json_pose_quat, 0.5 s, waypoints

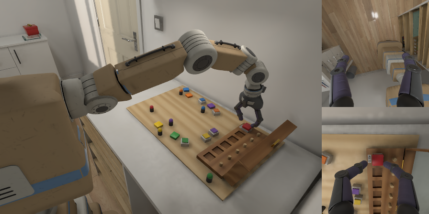R -33 -837 68, 1 -17 -99, -98 -20 2, 38, tips 0 -27 146, 0 27 147. L 453 279 250, 0 0 -100, 0 -100 0, 126, tips 0 75 146, 0 -74 147. Base. Camera -452 -269 577, 75 -32 -58, -40 -92 -1
{"right": {"position": [-0.033, -0.837, 0.068], "rotation": [0.061, 0.771, -0.631, 0.060], "gripper": 0.038, "thumb": [0.000, -0.027, 0.146], "index": [0.000, 0.027, 0.147]}, "left": {"position": [0.453, 0.279, 0.250], "rotation": [0.001, -1.000, 0.000, 0.001], "gripper": 0.126, "thumb": [0.000, 0.075, 0.146], "index": [0.000, -0.074, 0.147]}, "base": [0.000, 0.000, 0.000]}

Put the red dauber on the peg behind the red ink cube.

{"right": {"position": [0.045, -0.756, 0.083], "rotation": [0.068, 0.693, -0.715, 0.056], "gripper": 0.022, "thumb": [0.000, -0.024, 0.146], "index": [0.000, 0.023, 0.147]}, "left": {"position": [0.453, 0.279, 0.249], "rotation": [0.000, -1.000, 0.000, 0.001]}}
